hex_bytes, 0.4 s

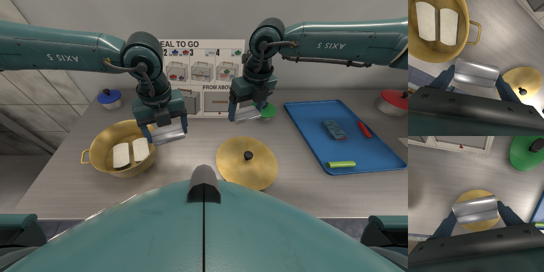R 131 325 346, 0 100 0, 94 0 35, 88. L -103 324 263, 0 100 0, 94 0 35, 88. Base. Head 0 52. Camera 476, 0 79 62, 100 0 0

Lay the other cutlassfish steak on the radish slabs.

80080080080080080039E8008008008008008003A47F7B047FB800800
